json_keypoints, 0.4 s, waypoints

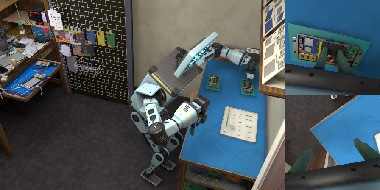R 389 -212 1057, 0 0 -100, 0 100 0, 110. L 410 626 893, 0 0 -100, -42 91 1, 26. Base. Camera 850 -1358 2329, -47 60 -65, 79 61 0
{"right": {"points": [388.8, -212.3, 1176.7, 388.9, -277.2, 1056.7, 388.9, -147.2, 1056.8]}, "left": {"points": [410.4, 625.3, 1013.1, 400.6, 647.0, 893.2, 419.9, 604.8, 893.0]}, "base": [0.0, 0.0, 0.000]}

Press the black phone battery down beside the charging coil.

{"right": {"points": [388.7, -212.5, 1176.7, 388.9, -277.4, 1056.7, 388.8, -147.4, 1056.8]}, "left": {"points": [409.9, 625.0, 1009.6, 399.9, 646.4, 889.7, 419.2, 604.2, 889.6]}, "base": [0.1, -0.1, -0.001]}
